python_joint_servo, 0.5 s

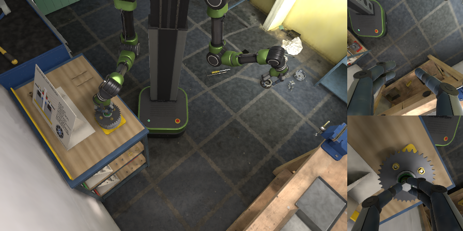R joints 10 -4 114 -37 -92 -117, 436 -353 994, 1 -1 -100, -17 99 -1, 9, tips 0 -13 145, 12 13 146, -12 13 146. L joints 53 8 125 -22 -97 -155, 308 584 1129, 0 0 -100, 4 100 0, 40, tips 0 29 145, 12 -28 147, -12 -28 146. Torso joints 774. Base. Camera 1049 -57 2176, -44 7 -89, 2 100 7
right.servo_j([0.180, -0.076, 1.983, -0.651, -1.601, -2.042])
right.gripper.move(0.009)
right.move_thumb(0.000, -0.013, 0.145)
right.move_index(0.012, 0.013, 0.146)
right.move_middle(-0.012, 0.013, 0.146)
left.servo_j([0.919, 0.137, 2.174, -0.379, -1.699, -2.698])
left.gripper.move(0.040)
left.move_thumb(0.000, 0.029, 0.145)
left.move_index(0.012, -0.028, 0.147)
left.move_middle(-0.012, -0.028, 0.146)
torso.move(0.774)
base.move(0.000, 0.000, 0.000)

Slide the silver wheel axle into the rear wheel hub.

right.servo_j([0.180, -0.077, 1.983, -0.651, -1.600, -2.042])
right.gripper.move(0.019)
right.move_thumb(0.000, -0.018, 0.145)
right.move_index(0.012, 0.018, 0.146)
right.move_middle(-0.012, 0.018, 0.147)
